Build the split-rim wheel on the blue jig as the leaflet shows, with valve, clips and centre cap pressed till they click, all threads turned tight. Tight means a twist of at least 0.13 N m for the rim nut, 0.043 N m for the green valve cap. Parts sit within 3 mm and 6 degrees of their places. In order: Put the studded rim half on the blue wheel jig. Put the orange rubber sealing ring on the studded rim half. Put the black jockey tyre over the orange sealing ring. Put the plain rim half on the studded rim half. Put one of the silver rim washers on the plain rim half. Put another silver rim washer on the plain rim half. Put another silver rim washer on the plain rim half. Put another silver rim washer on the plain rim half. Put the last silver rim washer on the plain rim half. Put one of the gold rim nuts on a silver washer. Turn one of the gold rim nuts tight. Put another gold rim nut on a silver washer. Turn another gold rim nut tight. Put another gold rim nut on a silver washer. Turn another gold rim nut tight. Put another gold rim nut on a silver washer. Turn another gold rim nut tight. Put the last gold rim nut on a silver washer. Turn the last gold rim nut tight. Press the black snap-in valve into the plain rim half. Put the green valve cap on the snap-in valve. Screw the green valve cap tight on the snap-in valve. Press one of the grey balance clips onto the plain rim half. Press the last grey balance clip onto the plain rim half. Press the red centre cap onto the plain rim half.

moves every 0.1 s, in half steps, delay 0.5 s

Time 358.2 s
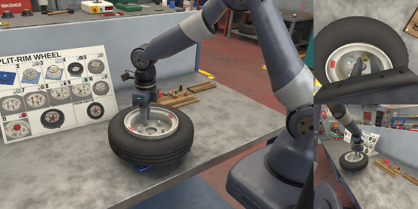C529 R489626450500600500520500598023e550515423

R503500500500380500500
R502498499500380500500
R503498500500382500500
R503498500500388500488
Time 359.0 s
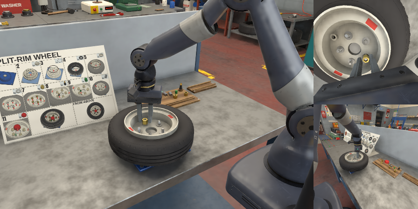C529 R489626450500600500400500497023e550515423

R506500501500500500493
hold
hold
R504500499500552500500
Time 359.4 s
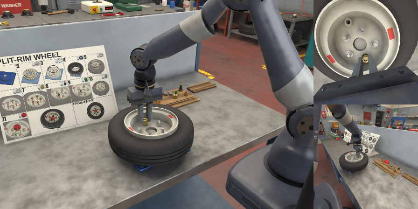C529 R489626450500600500410500456017e550515423

R504500499500602500500
R504498499500618500500
R504498499500622500500
R504498499500622500500
R503498500500622500500
R503498500500620500500
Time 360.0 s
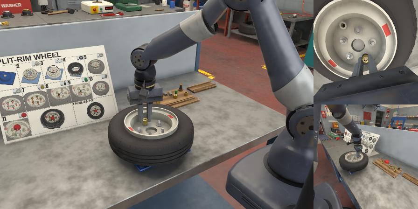C529 R489626450499600500402499480016e550515423

R503498500498620501500
R503498500498620501500
R503498500500620500500
R503498500500620500500
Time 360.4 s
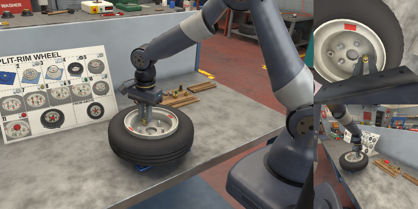C529 R489626450500600501423499564016e550515423

R503498500500620500500
R503498500500618500500
R503498500500620500500
R503498500500618500500
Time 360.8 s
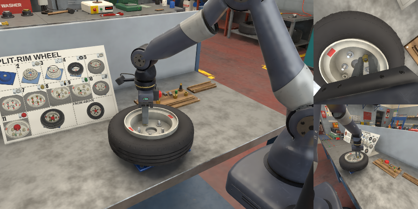C529 R489626450500600500503500600016e550515423

R504498502500620500500
R504498502500618500500
R504498502500618500500
R503498500500620500500
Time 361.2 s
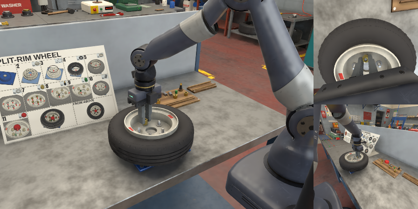C529 R489626450500600500580500560016e550515423

R503498500500620500500
R503498500500618500500
R503498500500618500500
R503498500500620500500
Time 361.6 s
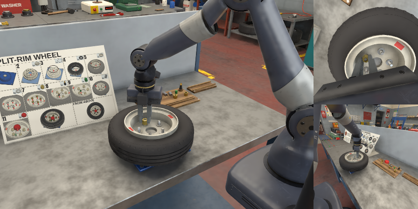C529 R489627451500600500593500464016e550515423

R504498499500612500514
R504498499500570500507
R504498499500524500500
hold
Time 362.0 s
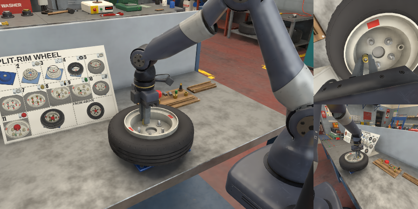C529 R489627451500600500541500409016e550515423

R501498502500492500500
R501500502500450500500
R503500500500404500500
R502500499500384500500
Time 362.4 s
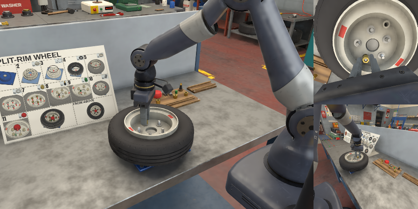C529 R490627450500600500477500403023e550515423

R502498499500382500500
R503498500500382500500
R504498499498380501500
R503498500498380501500
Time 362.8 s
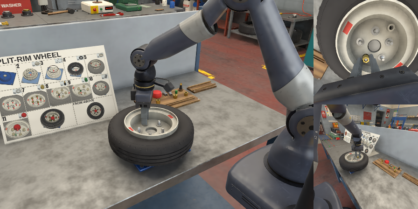C529 R489627451500600500503500400023e550515423

R501498502500380500500
R501498502500380500500
R503498500500382500500
R503496500500382500500
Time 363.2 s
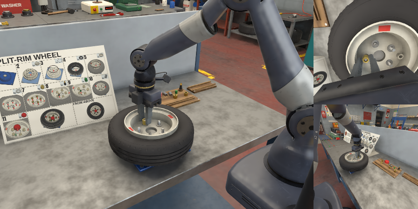C529 R489627451500600500580500440023e550516423

R502498499500382500500
R502498499500380500500
R503500500500380500500
R504500499498382501500
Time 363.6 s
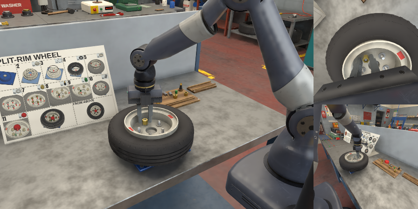C529 R489627451501600500597500525023e550516423

R504500499498382501500
R502498499501380502500
R502498499501380502500
R502500499500380500500
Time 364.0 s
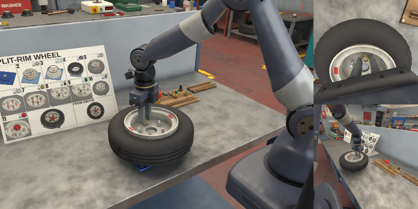C529 R489626450501600500541499591023e550516423

R503500500500382500500
R501498502500382500500
R501498502500382500500
R503498500501380502500
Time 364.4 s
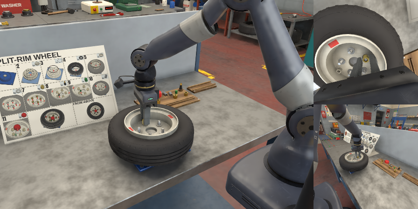C529 R489627450500600500454500589023e550515423

R503498500501390502485
R503498500500430500500
hold
hold
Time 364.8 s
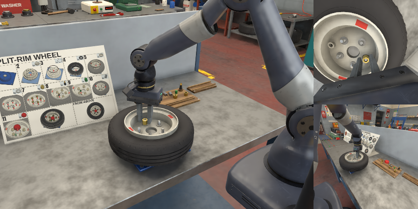C529 R489627450500600500402500519023e550516423

hold
hold
hold
hold
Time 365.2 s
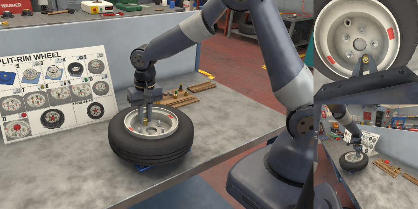C529 R489627450500600500410500456016e550516423

R504500502
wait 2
R504502502500546500500
R504500502500594500500
R504500502500614500500
R504500502500616500500
R504500502500616500500
R504500502500614500500
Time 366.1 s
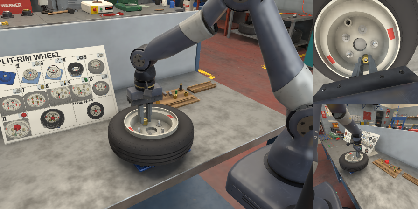C529 R489627450500600500408500460016e550516423

R504502502500616500500
R504502502500616500500
R504500502500616500500
R504500502500616500500
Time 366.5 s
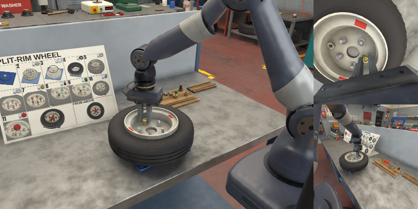C529 R489627450500600500409500542016e550515423

R504500502500614500500
R504500502500616500500
R504500502500618500500
R504500502499616498500
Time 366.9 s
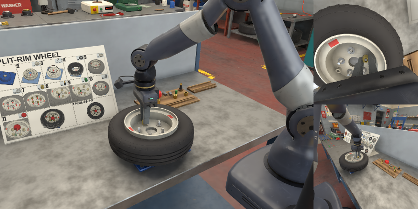C529 R489627450500600500473500596016e550515423

R504500502499614498500
R504500502500616500500
R504500502500616500500
R504500502500616500500
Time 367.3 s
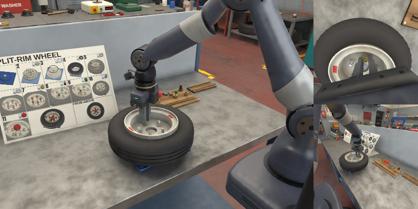C529 R489627450500600500555500583016e550515423

R504500502500616500500
R504500502500608500500
R504500502500570500500
hold
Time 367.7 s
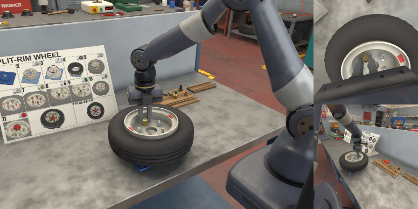C529 R489627451500600500599500513016e550516424

R503498500500506500500
hold
hold
R503498500500500500514
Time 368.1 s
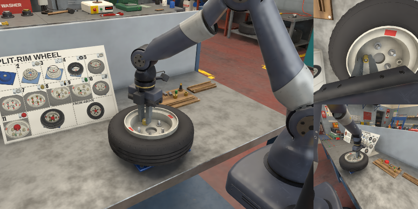C529 R489627451500600499577500436018e550515424

R503498500500500500506
hold
hold
hold
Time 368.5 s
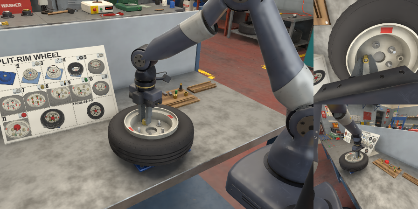C529 R489627451500600499575500434018e550515424

hold
R502474503
R503450508500496500500
R507448522500480500500
R510458540500460500500
R513476560500436500500
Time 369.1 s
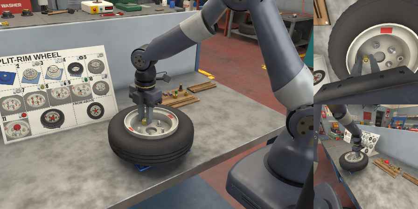C529 R489627451500600499575499434024e550515424

R514492575500420500500
R514498582500414500500
R516498584500410500504
R517500582501410502500
